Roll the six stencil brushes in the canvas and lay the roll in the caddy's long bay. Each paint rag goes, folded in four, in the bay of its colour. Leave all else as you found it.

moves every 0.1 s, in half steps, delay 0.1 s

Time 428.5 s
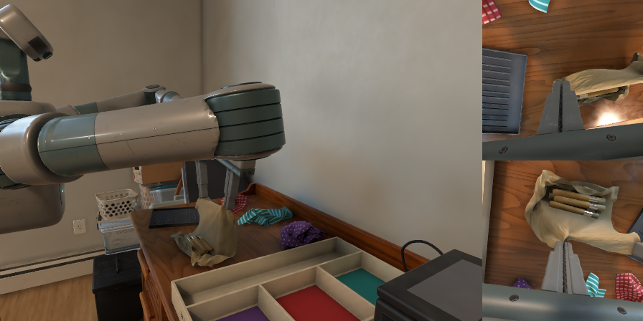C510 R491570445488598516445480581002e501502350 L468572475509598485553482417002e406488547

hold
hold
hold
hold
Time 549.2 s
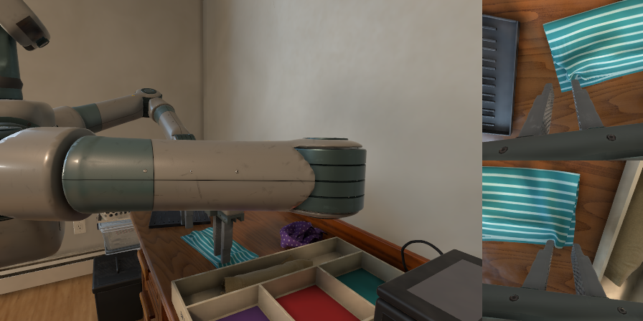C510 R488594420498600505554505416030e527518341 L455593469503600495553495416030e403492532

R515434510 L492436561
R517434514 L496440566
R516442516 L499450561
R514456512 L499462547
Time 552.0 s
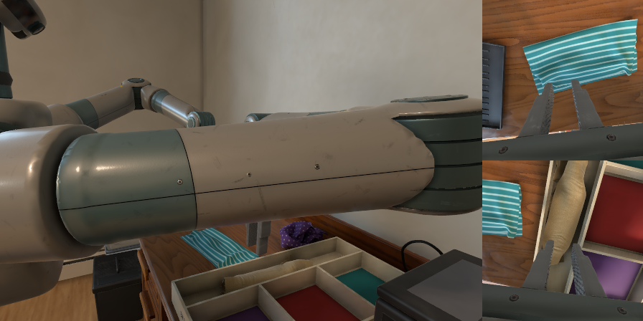C510 R509576397498600505554505416030e543507315 L470577460502600495554495416030e402486510

R505496503497524501500 L498502492501498498500
R509494505497532501500 L496502491
R510494508497538501500 L494502490502498496500
R511492508497542501500 L494502490
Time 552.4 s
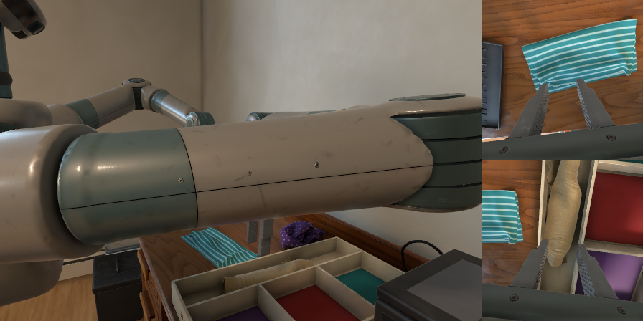C510 R511576398498600504539504408047e543506317 L470577459503600496554495416046e402485510

R510494510496544500500 L495504488502498496500
R512494511496546500500 L495506488502498496500
R510494510497546501500 L495506488502498496500
R509494512497546501500e498488512 L495504488502498496500
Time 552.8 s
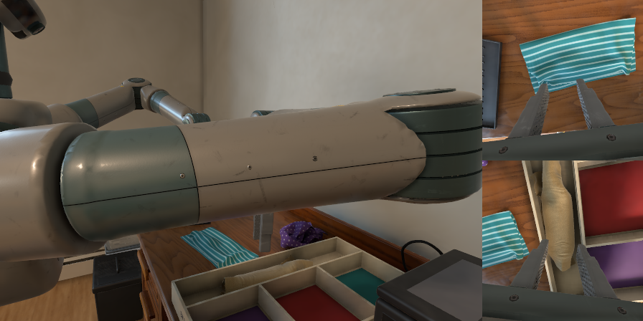C510 R513575400499600501512502401047e543505319 L469578457505600497555495417046e403485510

R508496511497544501500 L495504488
R507496513496544500500 L497504489502498496500
R507496513497544501500 L499506490
R507496515497546501500 L497506489502498496500
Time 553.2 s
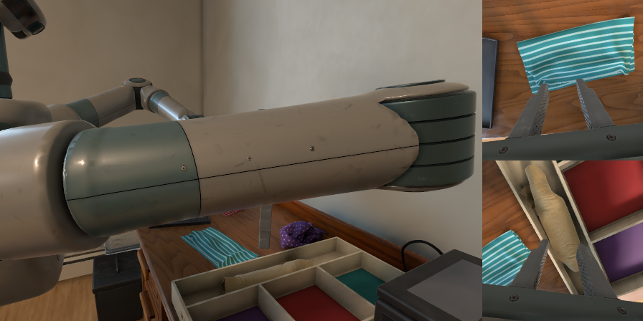C510 R515574403498600500483499401047e542503322 L468579455507600498556494417046e403485510

R507496515497546501500 L499506490
R507496515496546500500 L500506488502498496500
R506498515497544501500 L501506489
R506498515497544501500 L503508490502498496500
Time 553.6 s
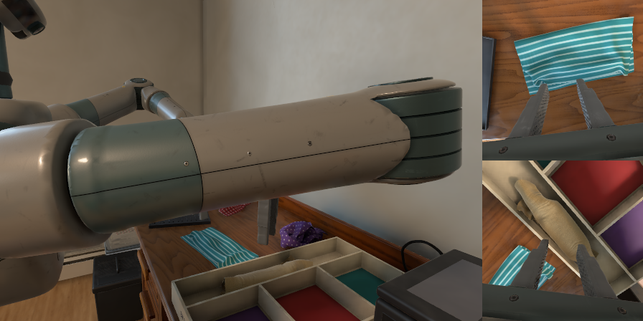C510 R516574405497600498458497409047e542502325 L468581454509600499557494418046e404486509

R506498515497544501500 L504506493
R506498515497546501500e496492520 L502506492503498499500
R505498516497546501500e495492522 L502506492
R505498516497546501500e495492522 L502508492
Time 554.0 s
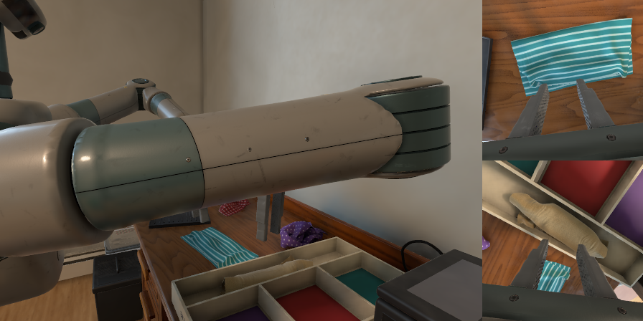C510 R518574408496600497434495425047e541502328 L469582452510599500558494418046e406486509

R505498516496544500500 L504508493503500499500
R505498516496544500500 L504506493
R505500516496544500500 L502506492503498499500
R504502518496546500500 L502506492
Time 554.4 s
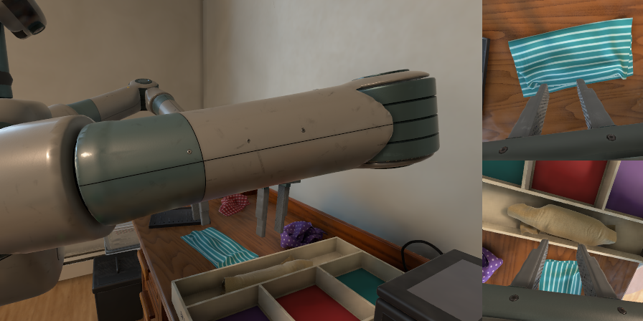C510 R519573412494600495415493447047e540500331 L470584451510599502558496419046e409486508

R504502523496546500500 L502508492503498499500
R503502524496546498500 L502508492
R502502526496544498500 L502508492
R501502528496544498500 L504506493501500498500
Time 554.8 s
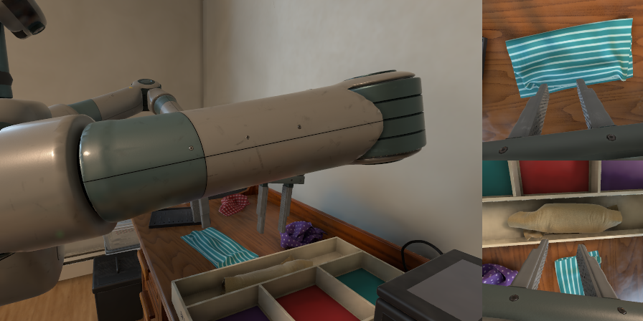C510 R520574416493600494403492478047e539499337 L471586450510599503559497419046e412487507

R500502530494544499500 L504506493503498499500
R498504533494544499500 L503506490
R495504534496546500500 L502508492503500499500
R490506535496546498500 L502508492
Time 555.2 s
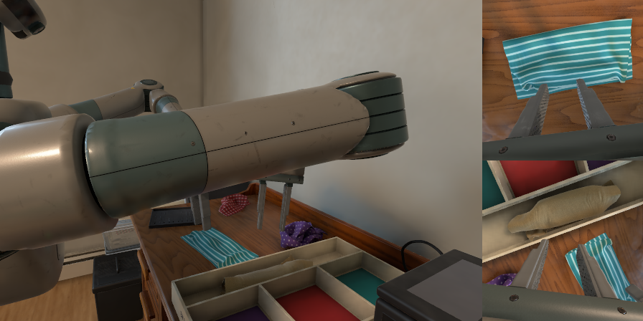C510 R520575421492599493400492503047e537499342 L471587449511599504559497420046e415487506

R489506537496544498500e484496541 L502508492503500499500
R486508538496544498500 L502508492503498499500
R485508540496544500500 L504508493
R481508540496546500500 L505508491
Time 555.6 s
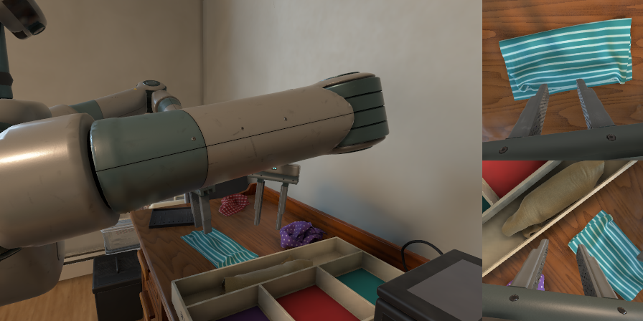C510 R518576429490599492407493535047e534499351 L472589448511599506560498420046e418488505

R477510542496546500500 L505510491503498499500e517500493
R472512546495544497500 L504510493
R459522558495540497500 L504510493
R445530568497538496500 L504510493503500499500
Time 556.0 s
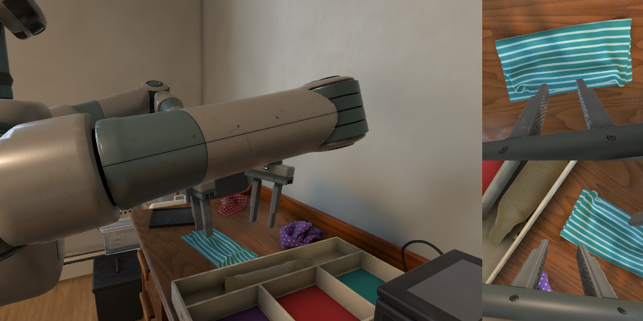C510 R513579438488599492420495560047e530500361 L473591446511599507561499420046e421488503

R432542574497538496500 L503510495
R427548574497536496500 L505510496
R429550564497524496500 L506508494501498498500
R436544549 L504506493
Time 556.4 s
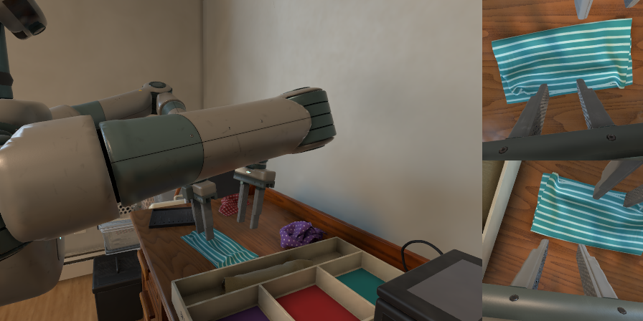C510 R501587452488599492437499577047e521504376 L474593446512599508561500420046e423490502

R450534532 L504504493
R462526520500500500500 L503502495503500499500
R479514509 L503502495
hold
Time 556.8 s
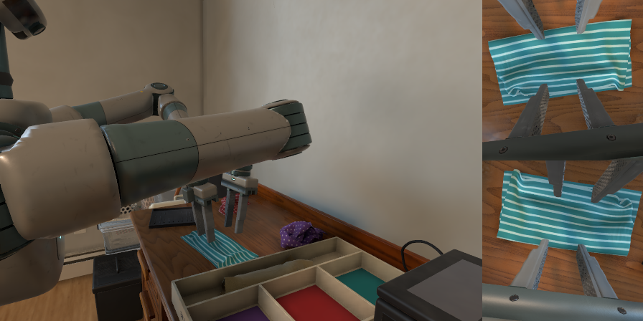C510 R493593457489599491439500579047e517507382 L475594445512599509561500421046e424490502

R498500499
hold
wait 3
R500498496
L500498496
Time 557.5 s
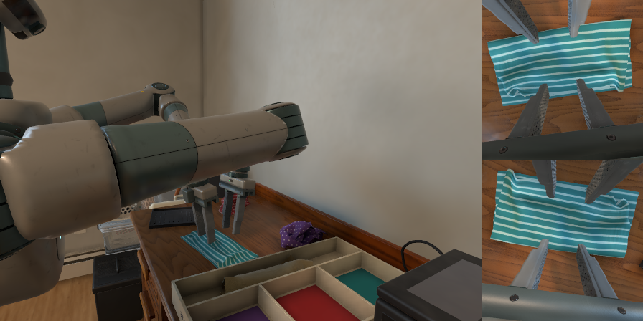C510 R492594458488599491439500579047e516508383 L475594445512599510561500421046e425490502

R500498496
hold
hold
hold
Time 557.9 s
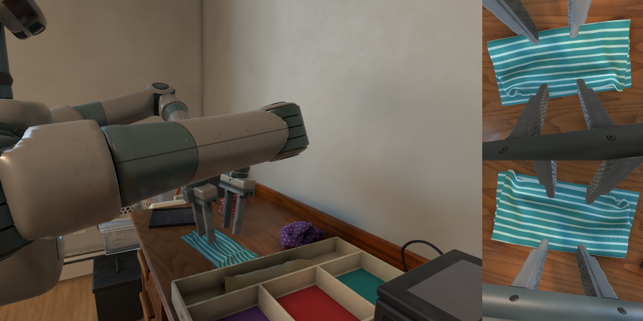C510 R492594458488599491439500579047e516508382 L475594445512599510561500421046e425490501

R499514497 L500514500
R501530498 L499530502
R501544498 L499542502
R499542497 L502542501
R499528497501500498500 L501528498
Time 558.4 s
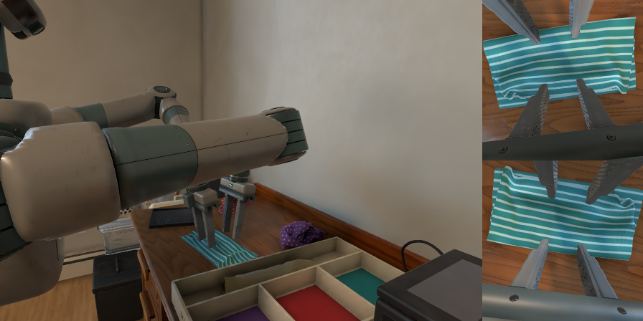C510 R492598458488599491439500579047e516511383 L475599445512599510561500421046e426494502

L499512497
hold
hold
hold
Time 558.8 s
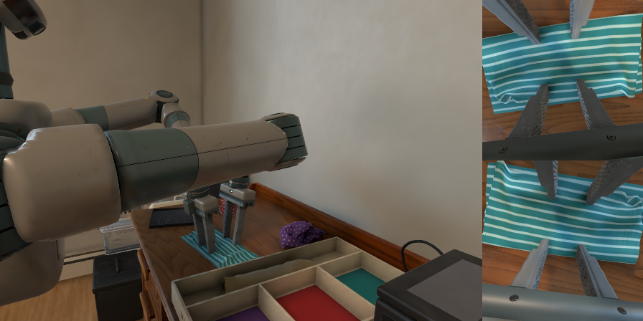C510 R492602458489599491439500579047e516513383 L475602445512599510561500421046e427497502

hold
R499500497
R497502496 L499500497
R497504496 L499504497
R497506496 L501506498
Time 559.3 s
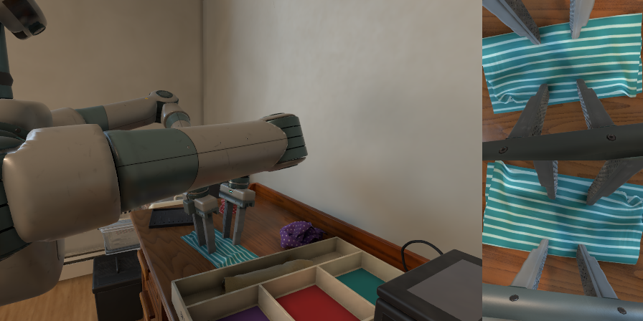C510 R492603458489599491439500579047e516513383 L475603445512599510561500421046e427497502

R499506497 L500506500
R499508497
hold
hold
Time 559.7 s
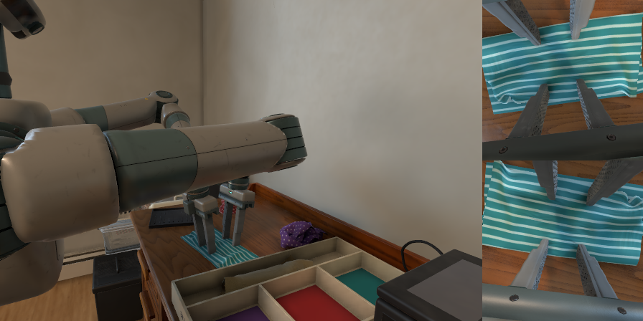C510 R492603458489599492439500579047e516514383 L475603445512599510561500421046e427497502

hold
R499506497
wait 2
R499506497499500502490 L501504498500500500490
R499506497500500500490 L501504498500500500490
R499504497500500500490 L499504497500500500490
R499504497500500500490 L498504499500500500490
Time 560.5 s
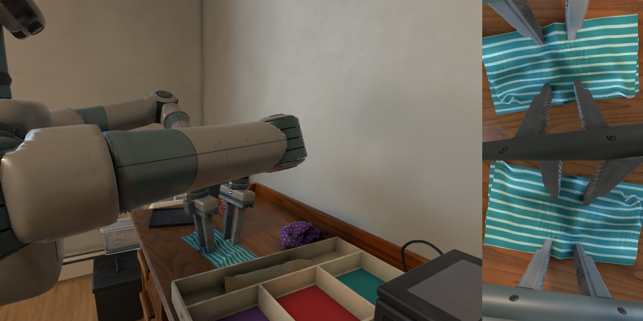C510 R492603458489599492439500579037e516514383 L475603445512599509561500421026e427497502

R499506497500500500490 L498504499500500500490
R499506497500500500490 L498506499500500500490
R499504497500500500490 L498504499500500500492
R499504497499500502491 L498504499500500500491
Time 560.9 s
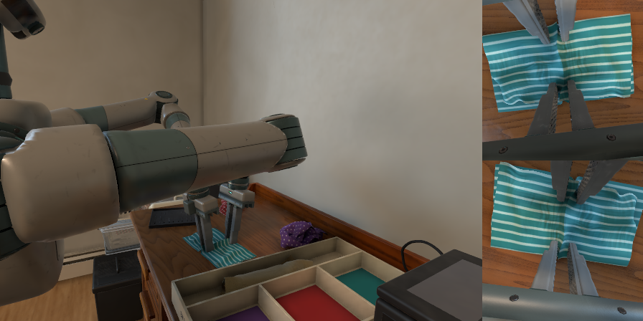C510 R492603458489599492439500579017e516514383 L475603445512599509561500421017e427497502

R499506497499500502493
hold
L498506499
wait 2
R499504497500500500490
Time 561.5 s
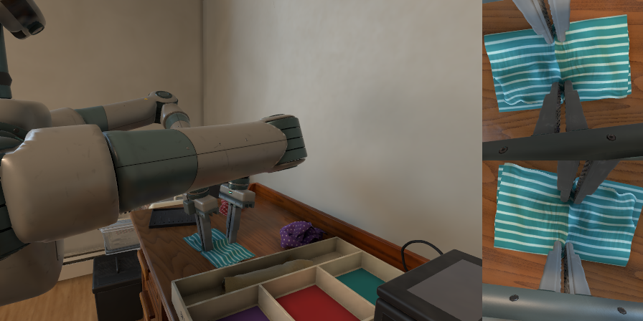C510 R492603458489599491439500579006e516514383 L475603445513599509561499421007e427497503

L498504499
R499506497
hold
L498506499
hold
hold
hold
L498504499
hold
hold
R499504497 L498506499
hold
R499506497
hold
L498504499
hold
hold
L498506499
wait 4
L498504499
hold
hold
R499504497 L498506499
hold
R499506497
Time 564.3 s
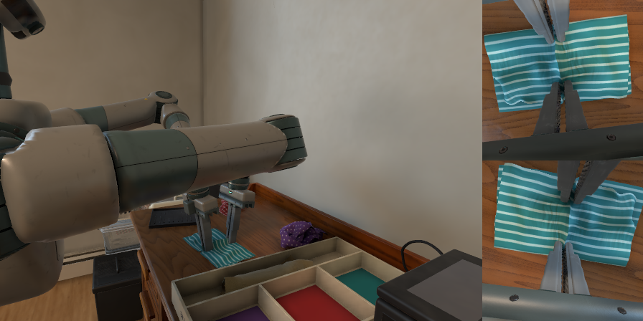C510 R492603458489599491439500579004e516514383 L475603445513599509561499421007e427497503

hold
L498504499
hold
hold
L498506499
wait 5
L498504499
hold
hold
R499504497 L498506499
hold
R499506497
hold
hold
L501500498
hold
hold
L498500499500500500495
L499498497
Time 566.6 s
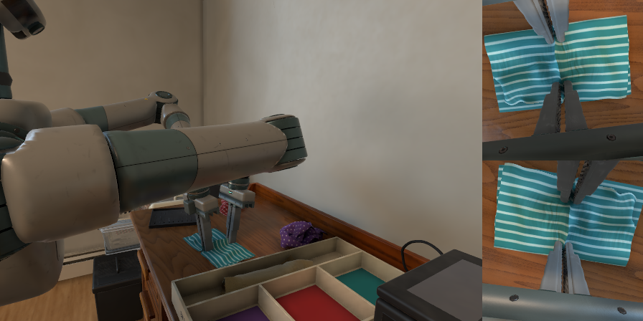C510 R492603458489599491439500579004e516514383 L475603445512599509561500421003e427497503

hold
L499500497
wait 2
L499500497500500500514
L499500497500500500504
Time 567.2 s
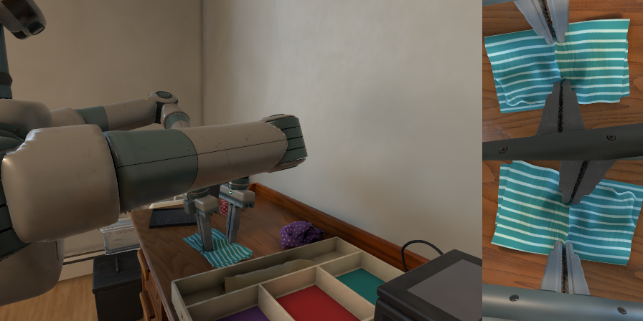C510 R492603458489599491439500579004e516514383 L475603445513599509561499421003e427497503

hold
hold
hold
hold
hold
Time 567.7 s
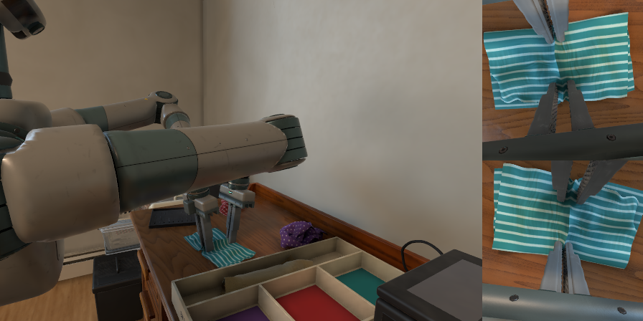C510 R492603458489599491439500579004e516514383 L475603445513599509561499421017e427497503

hold
hold
hold
L500500500500500500495
hold
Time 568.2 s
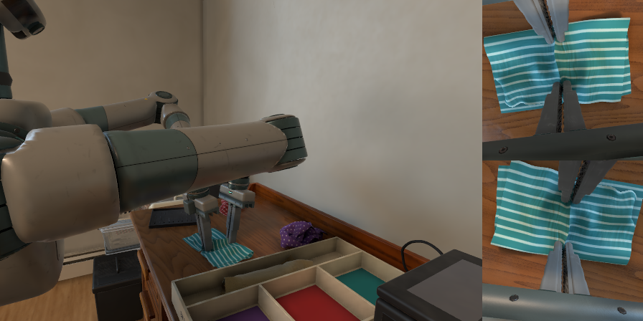C510 R492603458489599491439500579004e516514383 L475603445513599509561499421002e427497503

hold
L499500497
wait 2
R498494499 L497492496502500501500
R498482499 L496482495
R500462500 L497466494
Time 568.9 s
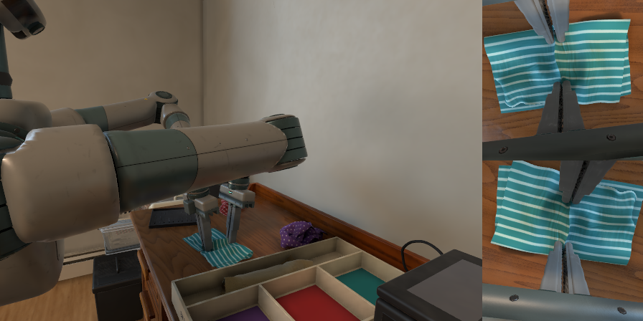C510 R492603458489599491439500579004e516513383 L475602445512599509561500421002e427497502

R501446498 L497452494
R504432497 L501438494497502501500
R506426497500502500500 L505428496496502498500
R511424497500504500500 L509426496495502497500e469456503
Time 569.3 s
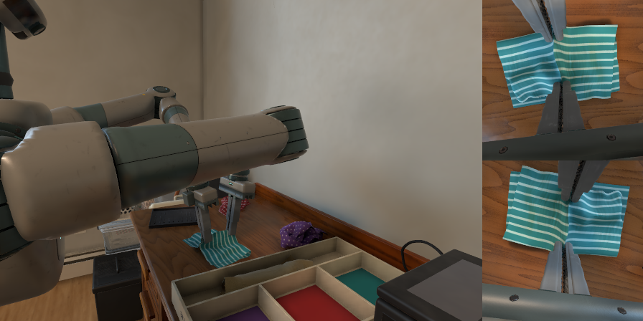C510 R492593458489599491439500579004e517507382 L475593445513599509561499421002e423490502

R512424495500504500500 L509426496495502497500e470458502
R517426493500504500500 L512428495495504497500e470462502
R520428493500504500500 L513430493493504496500e470470502
R526432489500504500500 L522432489493504496500
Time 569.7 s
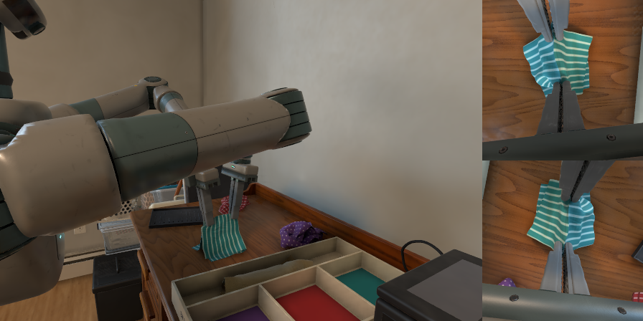C510 R495579457488599492441500581004e517499380 L477580445515599505559495420002e417482503

R533434486 L529436484491504495500
R537442482501504498500 L535442483491504495500
R537450482 L534452480493504496500
R532462483 L527462483495502497500
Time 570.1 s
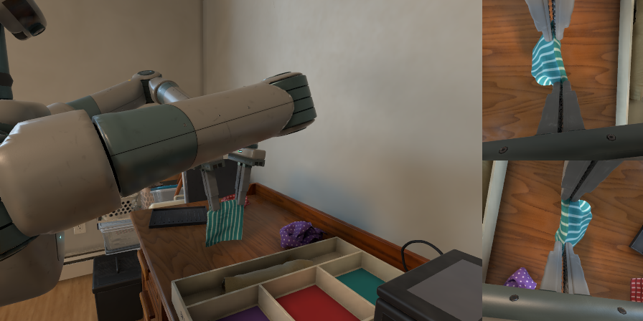C510 R501568455488599492443500582004e519494375 L483568443518598500557489418002e415479502

R526472487500502500500 L521472486
R516484491 L512484491
L504494493498500499500
hold
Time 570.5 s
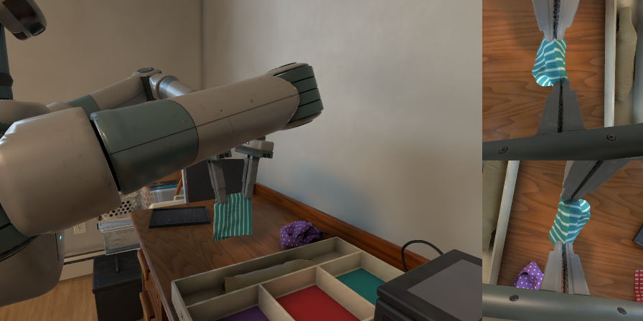C510 R505563453488599492443500582004e520492374 L487564441520598498556487418002e416477501

hold
hold
hold
hold
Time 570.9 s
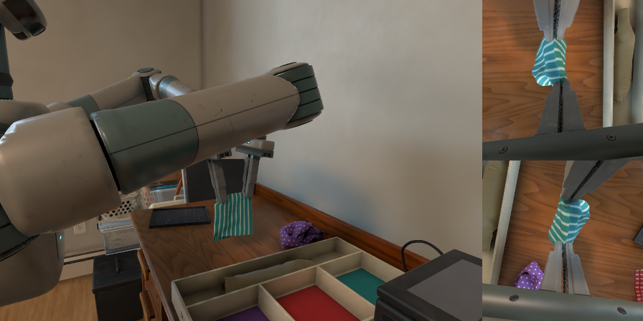C510 R505563453488599492443500582004e520492374 L487563441520598498556487418002e416478501

hold
hold
hold
hold
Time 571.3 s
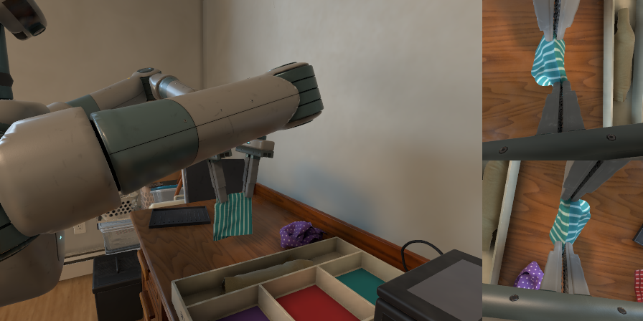C510 R505563453488599492443500582004e520492374 L487563441520598498556487418002e416478501

hold
hold
hold
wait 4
R509496491 L508496490
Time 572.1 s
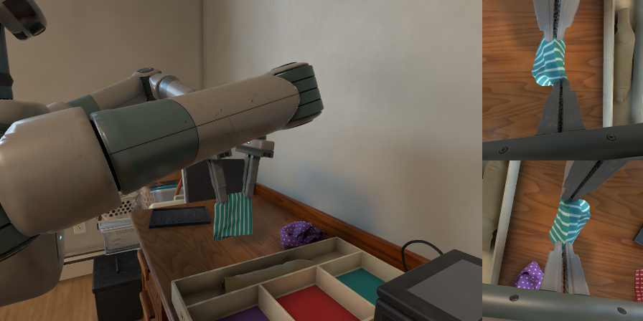C510 R505563453488599492443500582004e520492374 L487564441520598498556487418002e416478501

R521492482 L519492483498502499500
R539486471499502497500 L534488471496502498500
R551484462 L548486462495502497500e538500480
R559482455498502499500 L558484457493502496500e547498473
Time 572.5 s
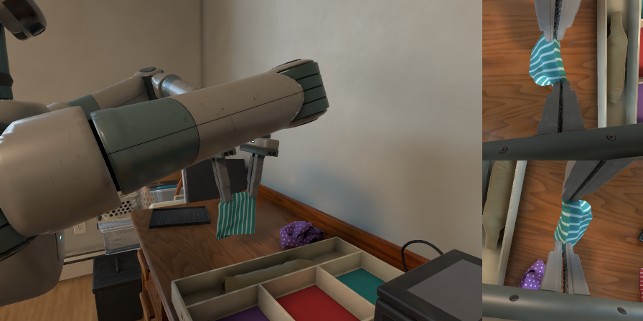C510 R510561449488599491444501583004e522491370 L492562437521598496555485418002e421477498

R565482451498502499500 L565482451491502495500
R570482447498504499500 L569482449491502495500
R573482446497504496500 L571484450492502493500
R573484446 L571488450492504493500
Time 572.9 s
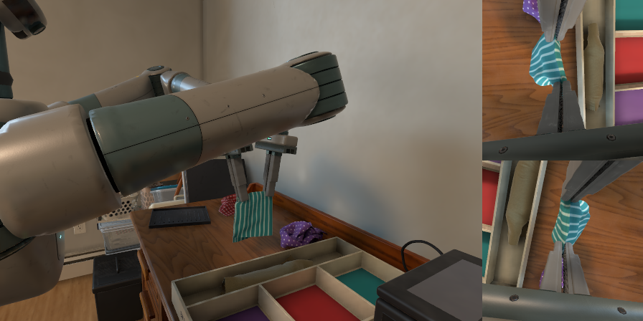C510 R521559441488599491445501584004e526490363 L503559430523597491554480418002e427477494

R570486447 L569490449492502493500
R572490448498502499500 L569494449492502493500e553516465
R574496449 L571498450492502493500e552516463
R573498451498504499500 L573500451492502493500e552520463
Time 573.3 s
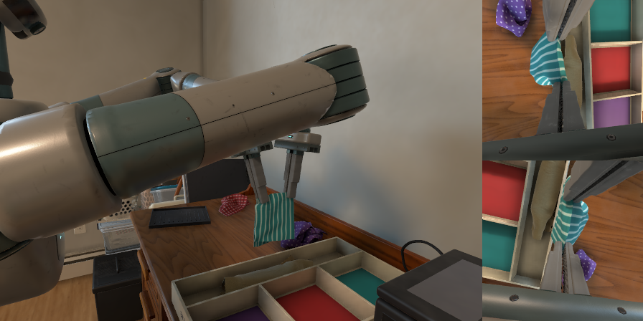C510 R536557431489599490446503584004e531489353 L518557420527595486552474419002e439479487

R572500453 L574502452492502493500e553526461
R573500454499502497500 L574502452492502493500e553530461
R575502455499502497500 L572504453492502493500e552530460
R573502454 L572504453491502495500
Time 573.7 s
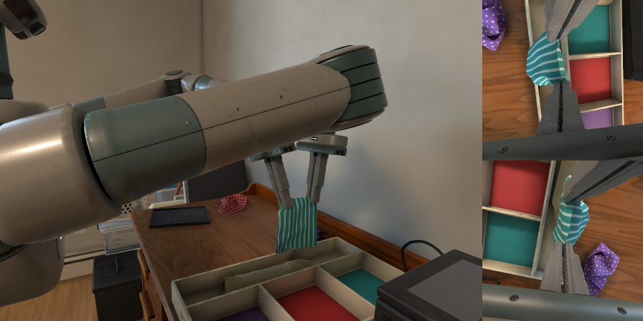C510 R550557422489599489448504585004e534491347 L532557411529594481550468419002e448483479

R571502454499502497500 L572504453491502495500
R572502453497502496500 L573506451492502493500
R572502453 L574506449494502494500
R570502452498502499500 L569506449494502494500e549532445
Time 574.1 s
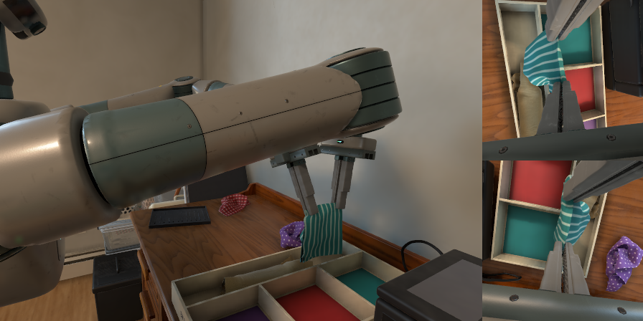C510 R564558414490599488449505586004e536493343 L545558403531592476548463420002e457489471

R568504451 L567506448494502494500e547534444
R565506449499504497500 L564510450494502494500e545536443
R560510449 L561516451496502495500e545538438
R560516449 L559520450497504496500e544540433
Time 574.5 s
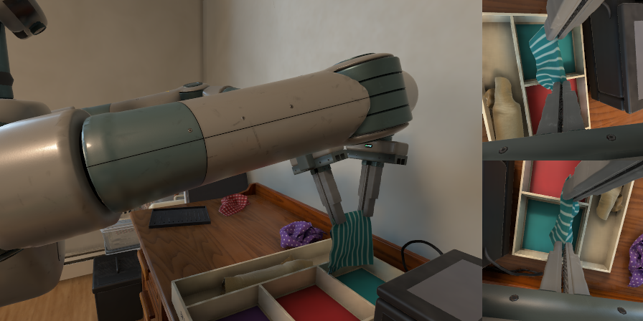C510 R576559404490599488450505587004e537495340 L558560394533590473546459421002e465494460

R560520449500502500500 L557524449497502496500e543542430
R556524451500504500500 L554526452497502496500e537544433
R546524457 L545526459497502496500e531540439
R533518468 L535522469
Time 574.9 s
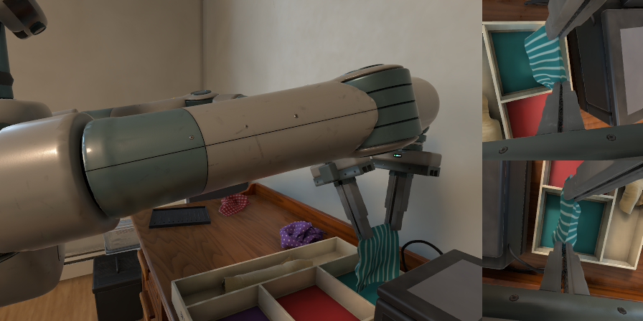C510 R586563396489599489451505587004e538498338 L567564386533590471544458421002e471499451

R521512475 L524514477
R510506485 L512508486
hold
L498500499498500499500
